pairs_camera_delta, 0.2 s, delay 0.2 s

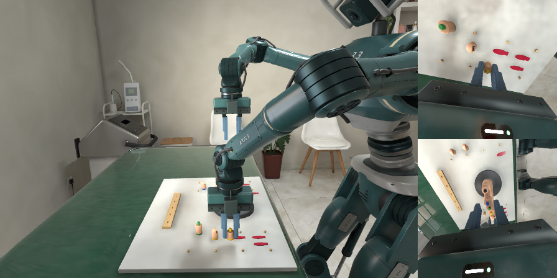R 74 -10 838, 3 97 23, 100 -2 -4, 28. L 56 244 687, 3 97 24, 100 -3 -2, 18. Base. Camera 452, -4 -97 -24

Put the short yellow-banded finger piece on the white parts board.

R: position x=+1 y=+26 z=+6 rotation rx=+0.0 ry=+0.0 rz=-0.1 | L: position x=+1 y=+19 z=+4 rotation rx=-0.5 ry=+0.0 rz=+0.0 grip=-8 | base forward=+0 left=+0 turn_left=+0.0
